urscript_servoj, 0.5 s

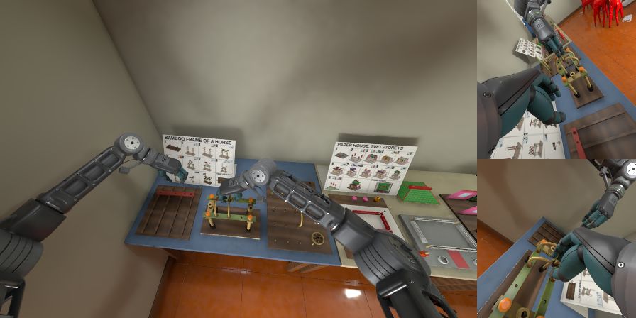R joints 63 19 -71 81 86 -62 -40, 525 68 254, 2 4 -100, -4 100 4, 24, tips 15 27 124, 24 67 125, 6 66 126, -10 41 61. L joints 65 53 -66 75 109 -76 -71, 579 306 282, 0 1 -100, -10 100 1, 36, tips 15 -21 125, 24 -72 125, 6 -72 125, -10 -40 66. Torso joints 445. Base. Camera 237 7 855, 64 6 -76, 9 -100 0
servoj([1.0918, 0.3247, -1.2409, 1.4172, 1.5017, -1.0823, -0.7048]) # right
rq_move(191) # right
set_thumb([0.015, 0.027, 0.124]) # right
set_index([0.024, 0.067, 0.125]) # right
set_middle([0.006, 0.066, 0.126]) # right
set_ring([-0.010, 0.041, 0.061]) # right
servoj([1.1349, 0.9316, -1.1492, 1.3013, 1.9093, -1.3240, -1.2378]) # left
rq_move(159) # left
set_thumb([0.015, -0.021, 0.125]) # left
set_index([0.024, -0.072, 0.125]) # left
set_middle([0.006, -0.072, 0.125]) # left
set_ring([-0.010, -0.040, 0.066]) # left
set_torso([0.445])
set_base([0.000, 0.000, 0.0000])

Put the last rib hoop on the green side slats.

servoj([1.1074, 0.3286, -1.2312, 1.4314, 1.5072, -1.0998, -0.6890]) # right
rq_move(192) # right
set_index([0.023, 0.067, 0.125]) # right
set_middle([0.006, 0.066, 0.125]) # right
set_ring([-0.010, 0.040, 0.066]) # right
set_index([0.024, -0.073, 0.125]) # left
set_ring([-0.010, -0.040, 0.065]) # left
set_base([0.000, 0.000, 0.0001])
